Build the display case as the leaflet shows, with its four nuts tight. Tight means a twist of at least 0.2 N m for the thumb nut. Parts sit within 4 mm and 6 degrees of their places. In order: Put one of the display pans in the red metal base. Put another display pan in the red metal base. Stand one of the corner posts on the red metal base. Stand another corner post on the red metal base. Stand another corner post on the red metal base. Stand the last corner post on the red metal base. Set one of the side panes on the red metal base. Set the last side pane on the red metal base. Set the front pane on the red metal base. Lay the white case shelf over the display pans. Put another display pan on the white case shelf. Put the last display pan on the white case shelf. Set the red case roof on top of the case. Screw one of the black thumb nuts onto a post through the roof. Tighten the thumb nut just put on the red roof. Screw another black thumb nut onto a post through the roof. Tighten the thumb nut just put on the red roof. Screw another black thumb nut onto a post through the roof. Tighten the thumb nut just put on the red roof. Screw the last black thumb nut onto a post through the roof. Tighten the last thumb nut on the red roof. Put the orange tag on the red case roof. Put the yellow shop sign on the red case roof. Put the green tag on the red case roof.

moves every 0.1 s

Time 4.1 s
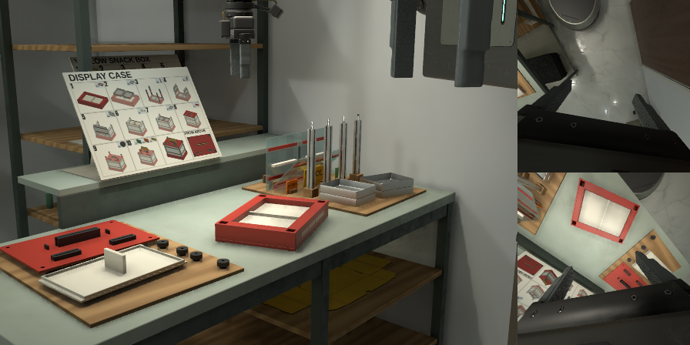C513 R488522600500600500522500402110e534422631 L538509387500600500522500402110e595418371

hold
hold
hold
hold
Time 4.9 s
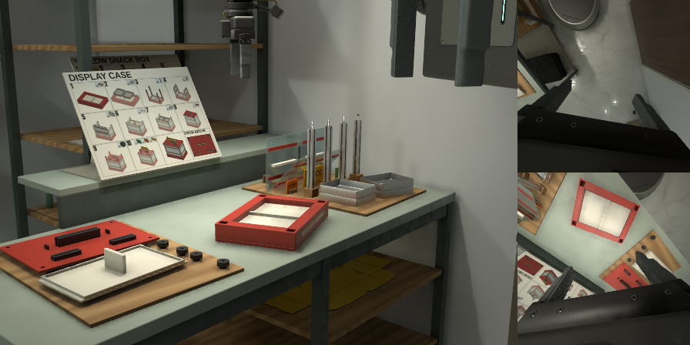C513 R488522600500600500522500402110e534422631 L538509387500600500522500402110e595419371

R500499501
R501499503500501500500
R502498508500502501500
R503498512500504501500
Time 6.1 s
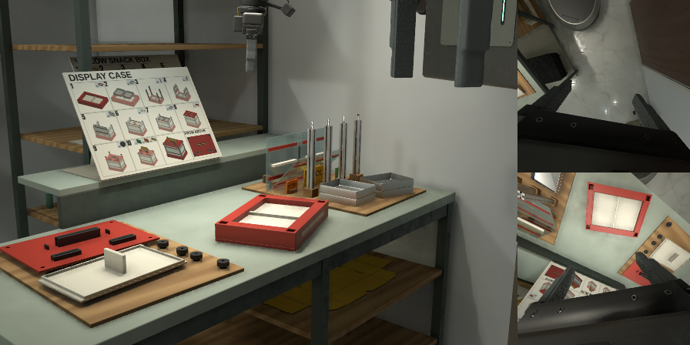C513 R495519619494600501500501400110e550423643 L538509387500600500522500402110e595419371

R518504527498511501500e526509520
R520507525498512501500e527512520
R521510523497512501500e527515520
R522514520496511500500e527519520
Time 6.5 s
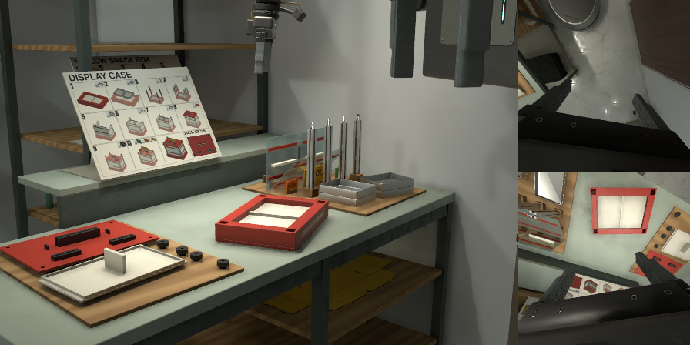C513 R502522629492600498484497401110e561427651 L538509387500600500522500402110e595418371

R522517515495510499500e525522519
R522521510495510499500e523526519
R521524505494509499500e521529518
R520526499493508499500e518531517
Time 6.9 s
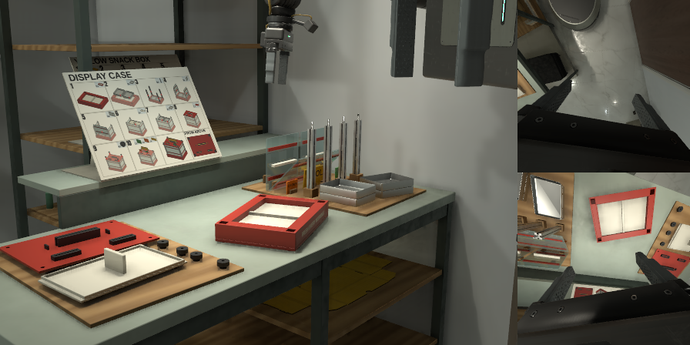C513 R511529634492599492471490405110e570437659 L538509387500600500522500402110e595419371

R518528494493506498500e514534515
R515528488493505498500e509535513
R513529482493503497500e505537511
R510527478493502497500e500536508
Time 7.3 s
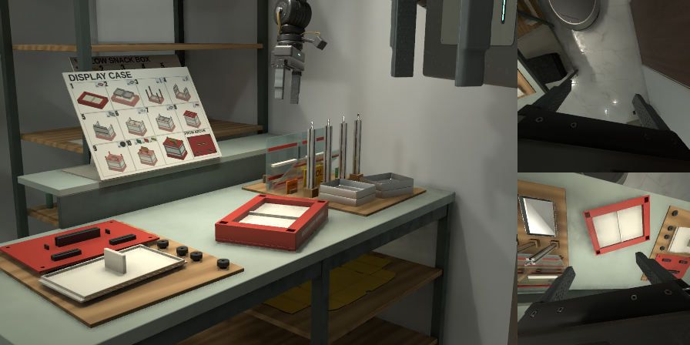C513 R517541629494598482464481409110e575451664 L538509387500600500522500402110e595418371

R509527474493500497500e496537506
R506524471494499497500e491534504
R504522468494497498500e487532501
R503520467495496497500e483530499
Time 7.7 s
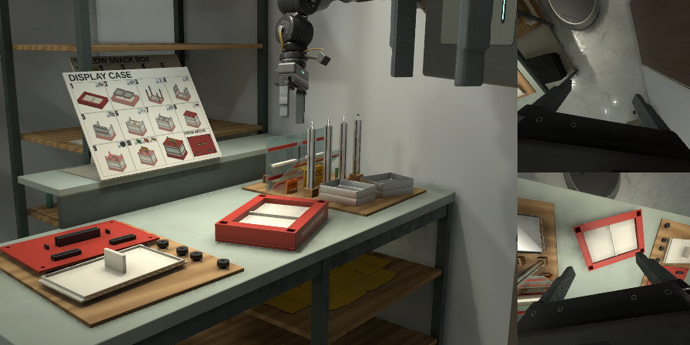C513 R520551618498596473464474410110e572465666 L538509387500600500522500402110e594418371

R500516468496495498500e481525497
R500513469498494498500
R499510470499493499500
R497507472500493499500e474514492
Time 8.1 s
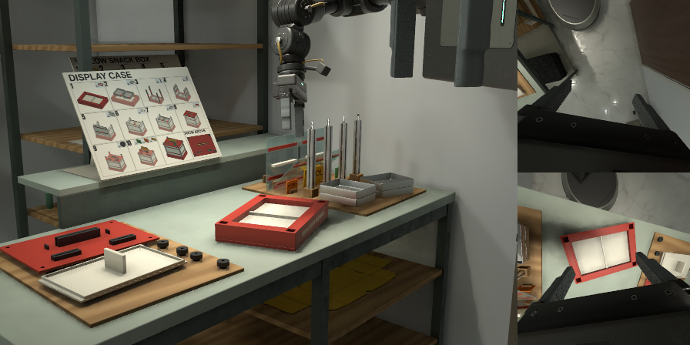C513 R520556606503595470470472409110e563474664 L538509387500600500522500402110e595419371

R497506475501492500500e473508491 Le498498500
R496503479502492500500e473502491
R495501482504491501500e472499490
R494498485505491501500e472495489
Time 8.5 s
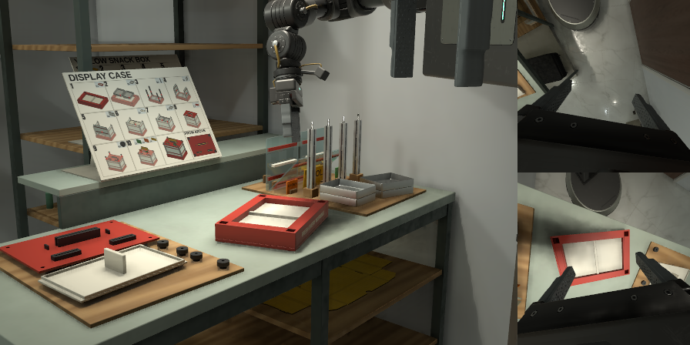C513 R518558597506596473480474405110e553476660 L538509387500600500522500402110e594418371

R495498490505493501500e476493489 Le500500501
R494496493506493502500e479490490
R494495497506494502500e481488490
R494494500506495502500e483487490 Le500499501
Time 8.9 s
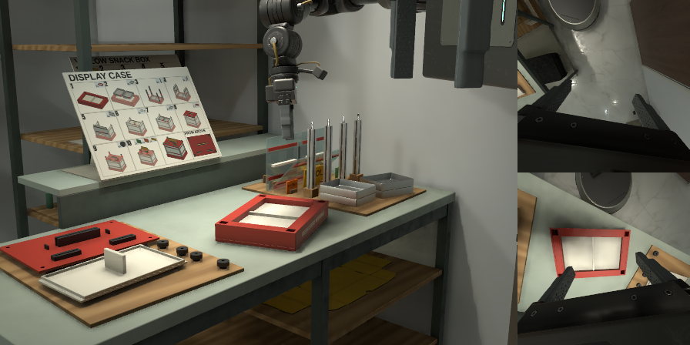C513 R516557594506598481490482402110e544472656 L538509387500600500522500402110e595418371

R494494502506495502500e485485490
R494494503507495503500e486485491
R494493504507496503500e488485492
R495493505506497502500e491486493
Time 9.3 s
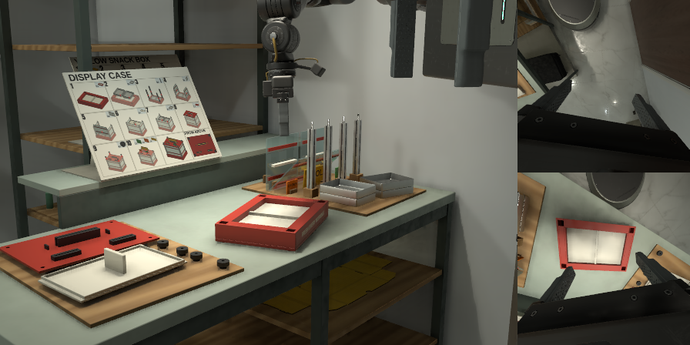C513 R513554595503599490497490401110e538466653 L538509387500600500522500402110e594418372

R495493506505498502500e493487493
R496493506505498502500e494488495
R496494506504498502500e495489495
R497495505504499501500e496491496
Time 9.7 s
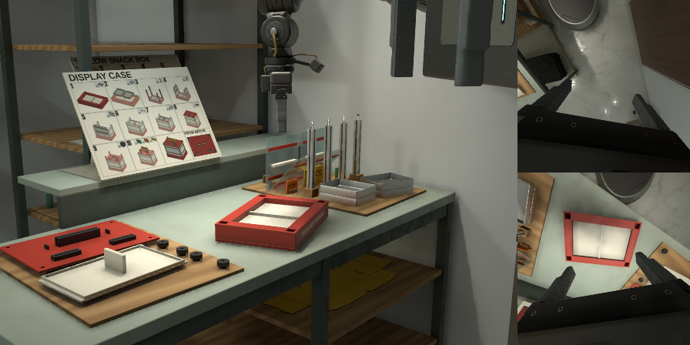C513 R512552598501600497500497400110e536462651 L538509387500600500522500402110e594418372

R497496504503499501500e497493497
R499497503e499495498
hold
hold
